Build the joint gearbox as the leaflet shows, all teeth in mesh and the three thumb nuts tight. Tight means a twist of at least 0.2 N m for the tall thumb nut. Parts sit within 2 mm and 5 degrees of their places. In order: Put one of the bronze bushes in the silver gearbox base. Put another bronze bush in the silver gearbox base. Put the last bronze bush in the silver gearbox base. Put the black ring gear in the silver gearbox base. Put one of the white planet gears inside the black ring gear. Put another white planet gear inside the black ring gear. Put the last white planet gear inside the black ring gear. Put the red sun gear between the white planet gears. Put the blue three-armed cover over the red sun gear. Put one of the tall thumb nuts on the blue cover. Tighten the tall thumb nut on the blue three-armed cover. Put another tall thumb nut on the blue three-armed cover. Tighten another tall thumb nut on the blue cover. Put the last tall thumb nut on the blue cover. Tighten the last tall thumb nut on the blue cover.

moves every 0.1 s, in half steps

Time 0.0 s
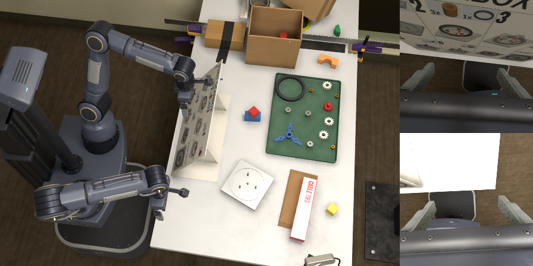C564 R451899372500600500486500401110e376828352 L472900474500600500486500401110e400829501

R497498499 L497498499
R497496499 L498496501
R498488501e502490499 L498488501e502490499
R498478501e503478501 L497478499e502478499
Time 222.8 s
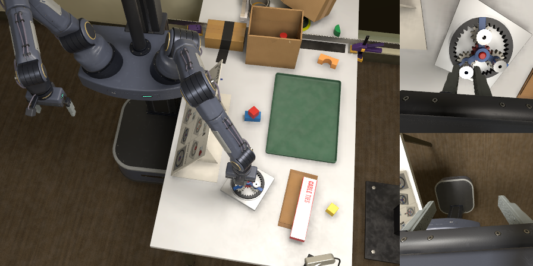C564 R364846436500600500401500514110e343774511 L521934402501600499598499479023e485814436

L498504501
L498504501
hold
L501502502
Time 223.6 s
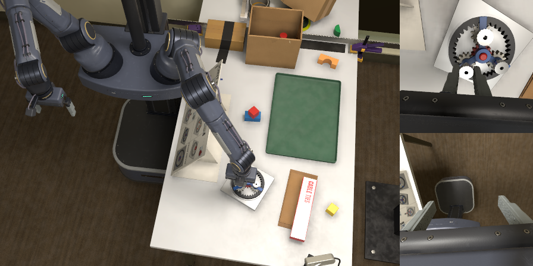C564 R364846436500600500401500514110e343774511 L521936402501600499598499479023e485816436

L499504503
hold
L500502500
L500502500
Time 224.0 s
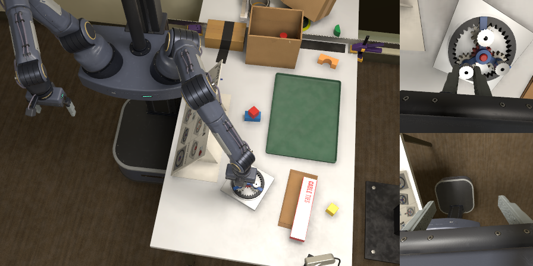C564 R364846436500600500401500514110e343774511 L521937402501600499598499479023e486817435

L499498503
L498498501
hold
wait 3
L498498501500504500500
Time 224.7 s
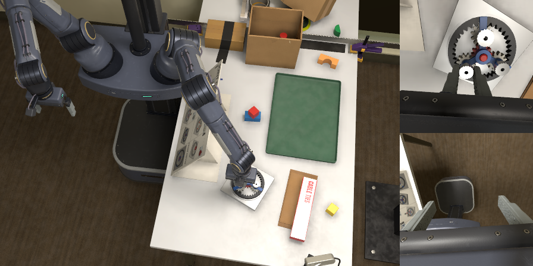C564 R364846436500600500401500514110e343774511 L521937402501600499598499479023e485817435

L498498501500532500500
L498498501500564500500
L498498501500588500500
L498498501500604500500
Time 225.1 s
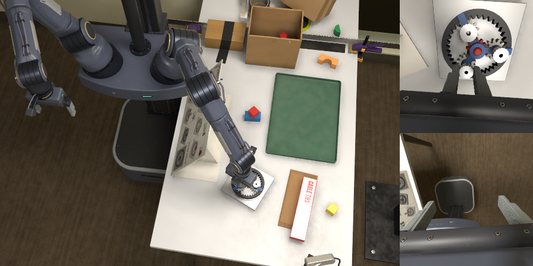C564 R364846436500600500401500514110e343774511 L521937402501600500575499434023e489816437

L498498501500608500500
L498498501500612500500
L498498501500612500500
L498498501500610500500
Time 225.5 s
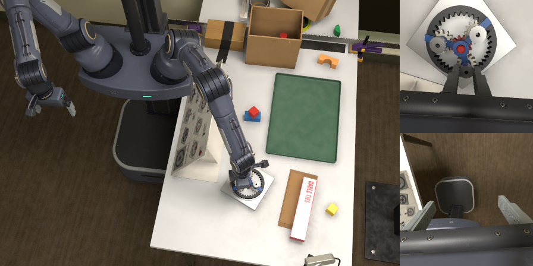C564 R364846436500600500401500514110e343774511 L521937402501600500502500400023e497814440

L498498501500610500500
L498498501500610500500
L498498501500610500500
L498498501500612500500
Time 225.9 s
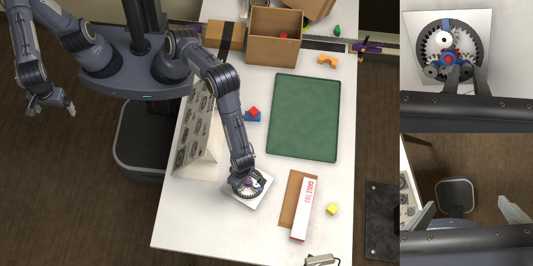C564 R364846436500600500401500514110e343774511 L521938402501600499427500431023e504814444

L498498501500610500500
L498498501500610500500
L498498501500612500500
L498498501500610500500
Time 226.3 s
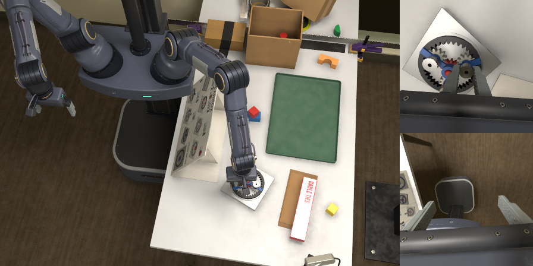C564 R364846436500600500401500514110e343774511 L521938402500600500400500506023e512815447

L498498501500610500500
L498498501500612500500
L498498501499610498500
L498498501499612498500
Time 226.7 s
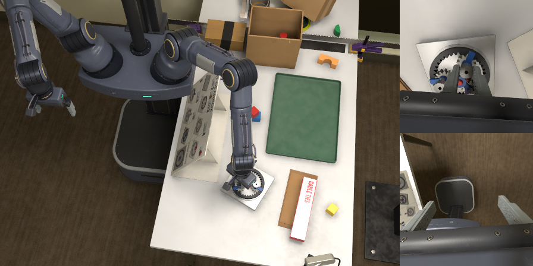C564 R364846436500600500401500514110e343774511 L521938402500600500438500578023e518817451

L498498501500610500500
L498498501500610500500
L498498501500614500500
L498498501500612500500
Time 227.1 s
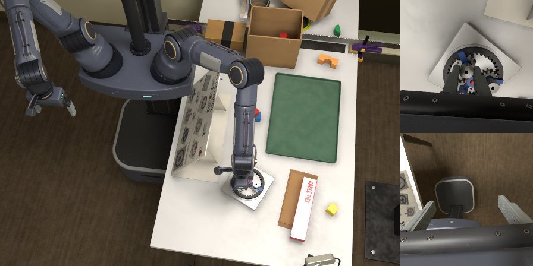C564 R364846436500600500401500514110e343774511 L521938402500600500515500599023e524820454

L498498501500612500500
L498498501500610500510
L498498501500598500508
L498498501498584501500e522518514
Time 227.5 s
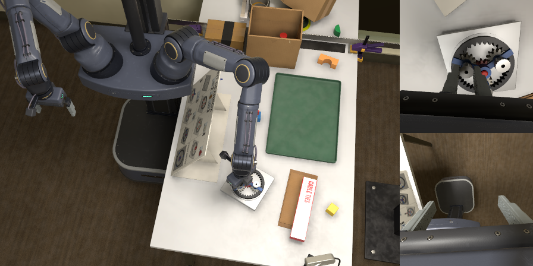C564 R364846436500600500401500514110e343774511 L521938402500600500579500561031e528823457

L498498501498552501500
L501500504500518500500
hold
hold
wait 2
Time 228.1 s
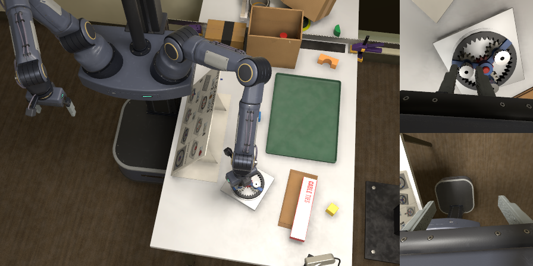C564 R364846436500600500401500514110e343774511 L521938402500600500588500548031e530825458

L498498501500468500500
L498498501500434500500
L498496501500410500500
L499498503500396500500
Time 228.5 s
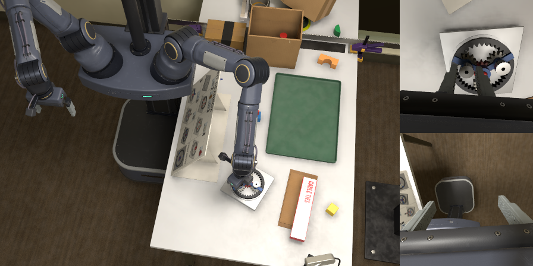C564 R364846436500600500401500514110e343774511 L521938402500600500561500579031e528823457

L498498501500392500500
L499498503500392500500
L499496503500390500500
L499498503500390500500
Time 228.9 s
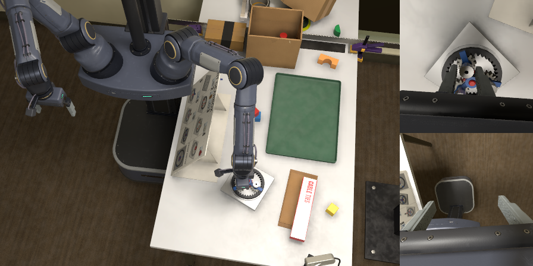C564 R364846436500600500401500514110e343774511 L521938402500600500484500599031e522819453

L498498501500392500500
L498498501500390500500e478492486
L498498501500388500500
L499498503500392500500
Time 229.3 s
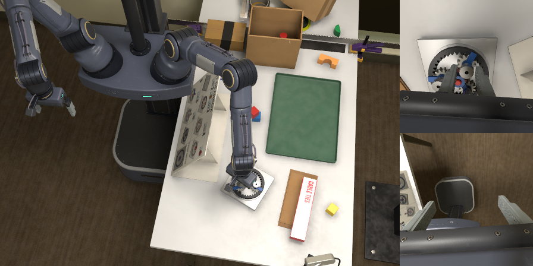C564 R364846436500600500401500514110e343774511 L521938402500600500417500556031e517817450

L499498503500392500500
L498498501500392500500
L498498501500392500500
L499498503498390501500
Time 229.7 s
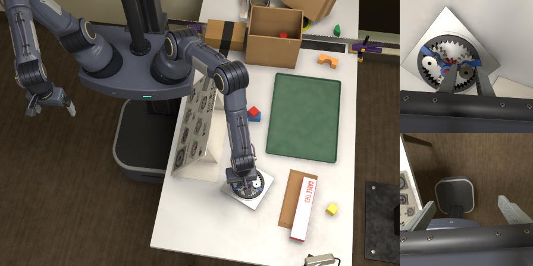C564 R364846436500600500401500514110e343774511 L521938402500600500402500479031e510815446

L499498503498390501500
L499498503500390500500
L498498501500392500500
L498498501500390500500
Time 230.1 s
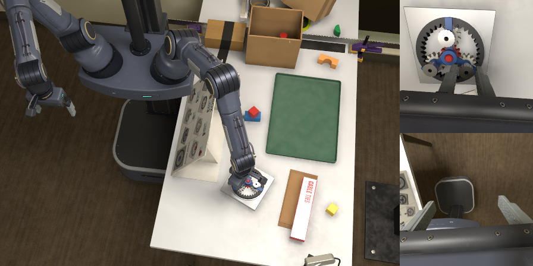C564 R364846436500600500401500514110e343774511 L521938402500600500449500414031e503814443

L499498503500392500500
L499498503500392500500
L499498503500392500500
L498498501498390501500
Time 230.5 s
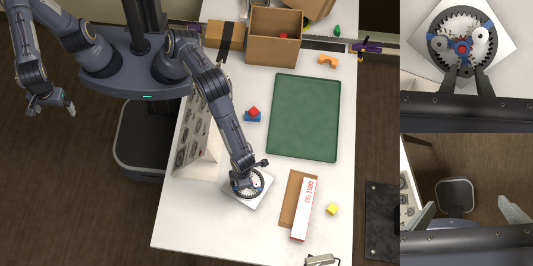C564 R364846436500600500401500514110e343774511 L521938402500600500527500404031e496814439

L498500501498392501500
L499500503500394500469
L500498500500404500500
L498498501500420500500
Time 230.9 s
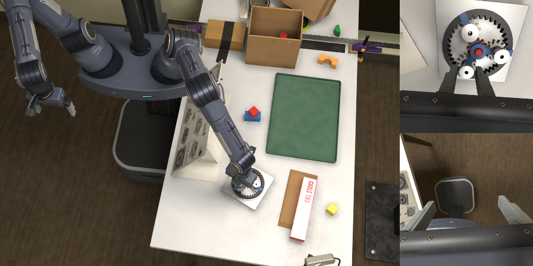C564 R364846436500600500401500514110e343774511 L521938402500600500587500451024e488816436

L499498503500450500500
hold
L499498503
hold
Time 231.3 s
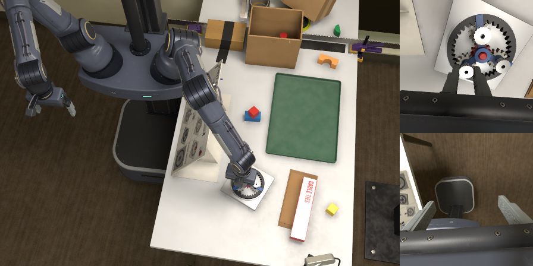C564 R364846436500600500401500514110e343774511 L521938402500600500596500471023e486817435

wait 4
L501498504
hold
hold
L501498504500532500500
L501498504500566500500
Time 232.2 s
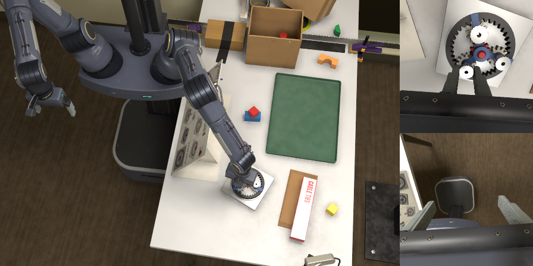C564 R364846436500600500401500514110e343774511 L521938402500600500590500456023e487817436

L501498504500590500500
L501498504500602500500
L501498504499610498500
L501498504499612498500
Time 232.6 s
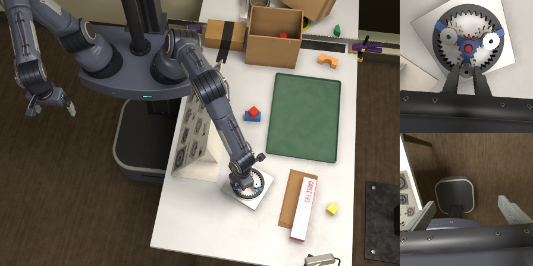C564 R364846436500600500401500514110e343774511 L521938402500600499535499406023e494815439

L501498504502612499500
L502498503502610499500
L501498502500610500500
L501498502500610500500
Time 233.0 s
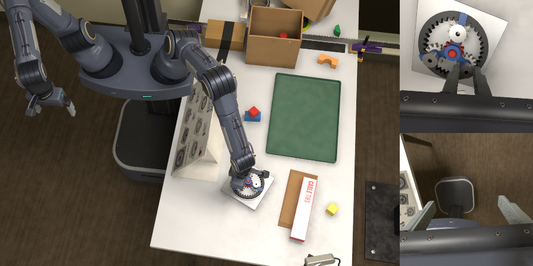C564 R364846436500600500401500514110e343774511 L521938402500600500456500410023e501814442

L501498502500610500500e540502519
L501498502500610500500
L501498502499608498500
L501498502499608498500
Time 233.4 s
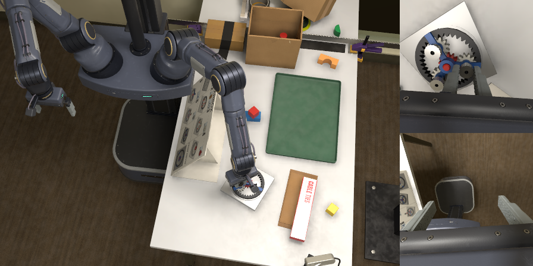C564 R364846436500600500401500514110e343774511 L521938402500600499404500471023e509815446

L501498502500610500500
L499498503500610500500
L499498503499612498500
L499498503499610498500
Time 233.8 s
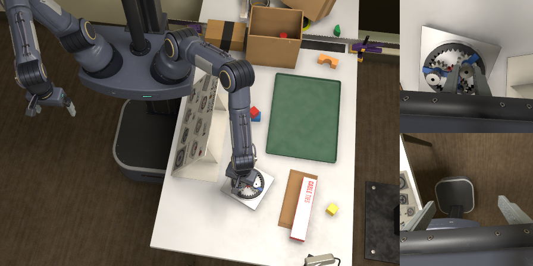C564 R364846436500600500401500514110e343774511 L521938402500600500414500550023e516816449

L499498503499608498500
L498498501499608498500
L498498501500608500500
L498498501500610500500
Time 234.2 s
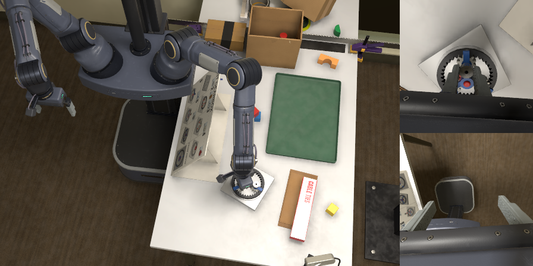C564 R364846436500600500401500514110e343774511 L521938402500600500476500597023e522819453

L499498503499610498500
L499498503499610498500
L499498503500610500500
L499498503500606500510
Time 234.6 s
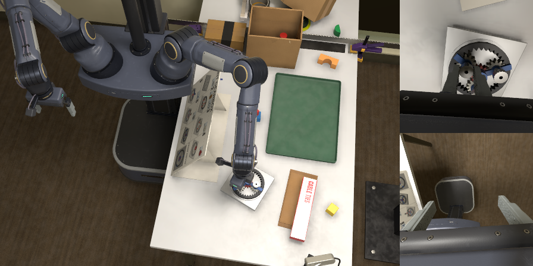C564 R364846436500600500401500514110e343774511 L521938402500600500555500584023e527822456

L499498503500598500508
L499498503500584500500
L499498503500548500500e513512508
L498498501500518500500
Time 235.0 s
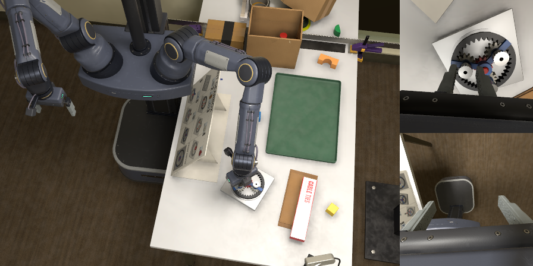C564 R364846436500600500401500514110e343774511 L522938402500600500588500548031e530825458

hold
hold
hold
hold
L499498503499468498500
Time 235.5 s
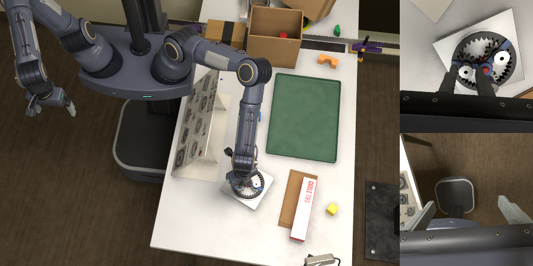C564 R364846436500600500401500514110e343774511 L522938402500600500587500550031e531825459

L499498503500434500500
L497498502500410500500
L498498501500398500500
L498498501500394500500
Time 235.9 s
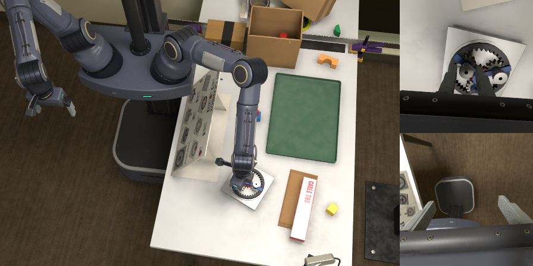C564 R364846436500600500401500514110e343774511 L521938402500600500535500594031e527822456

L499498503500392500500
L498496501500390500500
L498496501500390500500
L498498501500392500500
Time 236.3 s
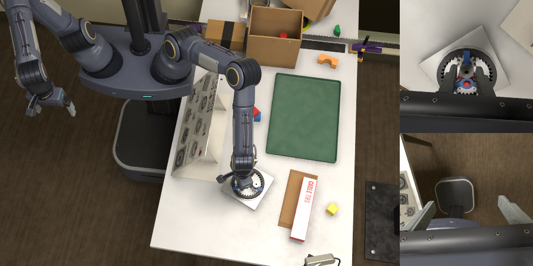C564 R364846436500600500401500514110e343774511 L521938402500600500456500590031e521819453

L499500503500390500500
L499498503500390500500e477492487
L499498503500390500500
L499498503500392500500
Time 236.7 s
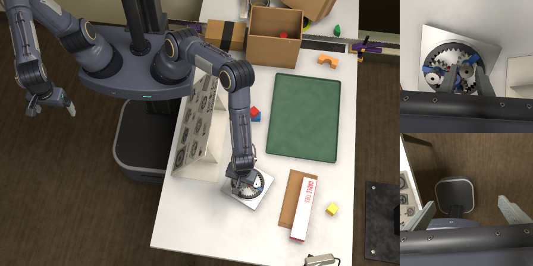C564 R364846436500600500401500514110e343774511 L521938402500600500404500529031e516817449

L498498501500390500500
L498498501500392500500
L498498501500390500500
L499498503498390501500
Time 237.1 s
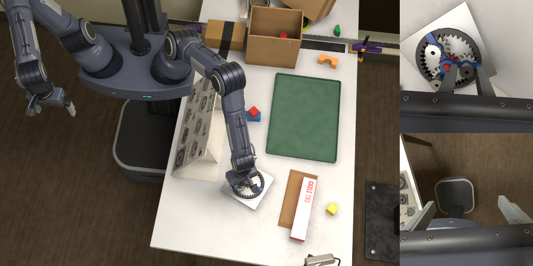C564 R364846436500600500401500514110e343774511 L521938402500600500413500451031e509815446

L499498503498390501500
L499498503500390500500
L498498501500390500500
L498498501500390500500
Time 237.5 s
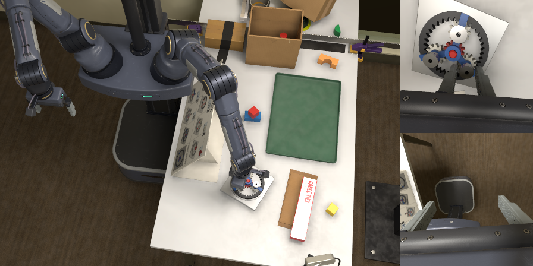C564 R364846436500600500401500514110e343774511 L521938402500600500476500403031e502814442

L499498503500390500500
L499498503500390500500
L498498501500392500500
L498498501500392500500
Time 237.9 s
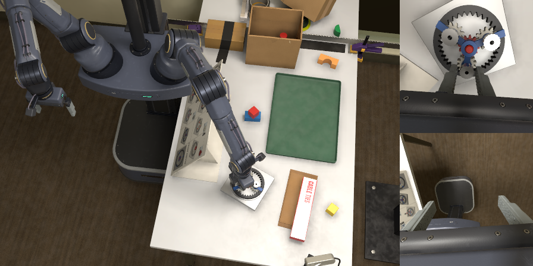C564 R364846436500600500401500514110e343774511 L521938402500600500555500417031e494815439

L500498500500394500469
L501498502500402500500
L499500503500418500500
L499498503499452498500
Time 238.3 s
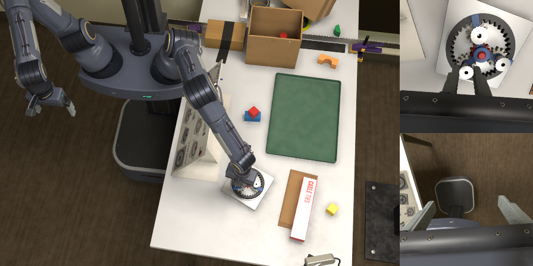C564 R364846436500600500401500514110e343774511 L521938402500600500595500468023e487817436

L499498503499482498500
hold
hold
L499498503500502500500
hold
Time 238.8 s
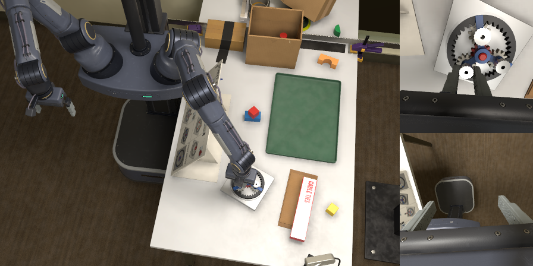C564 R364846436500600500401500514110e343774511 L521938402500600500596500471023e486817435

hold
L499498503500532500500
L499498503500566500500
L499500503500590500500
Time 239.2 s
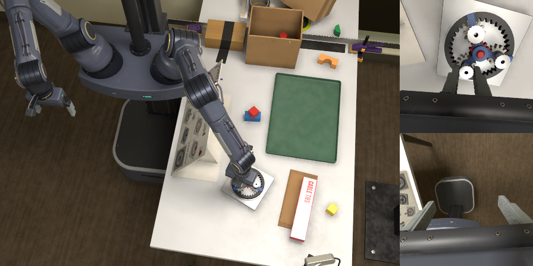C564 R364846436500600500401500514110e343774511 L521938402500600500586500449023e488816436

L499500503500602500500e542492515
L499500503500606500500
L499500503500610500500
L499500503500612500500
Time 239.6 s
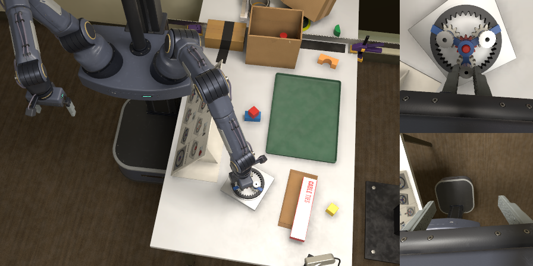C564 R364846436500600500401500514110e343774511 L521938402500600500525499403023e497814440

L499498503500610500500
L499498503500608500500
L499498503500610500500
L499498503500610500500
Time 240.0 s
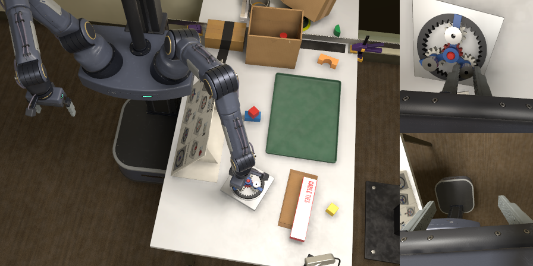C564 R364846436500600500401500514110e343774511 L521938402500600499447500415023e504814443

L499498503500610500500
L499498503500608500500
L499498503502610499500
L499498503502608499500
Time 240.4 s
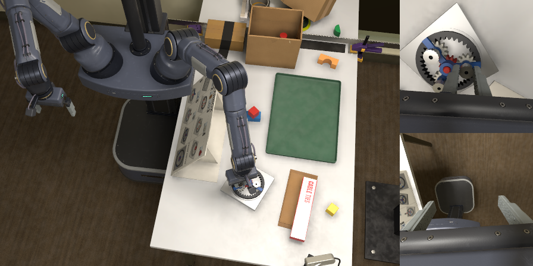C564 R364846436500600500401500514110e343774511 L521938402500600500402500481023e511815447

L499498503500608500500
L499498503500608500500
L499498503499610498500
L499498503499610498500
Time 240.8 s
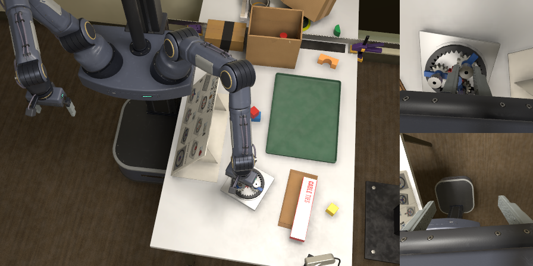C564 R364846436500600500401500514110e343774511 L521938402500600500419500559023e517817450

L499498503500608500500
L499498503500610500500
L499498503500608500500
L499498503499608498500
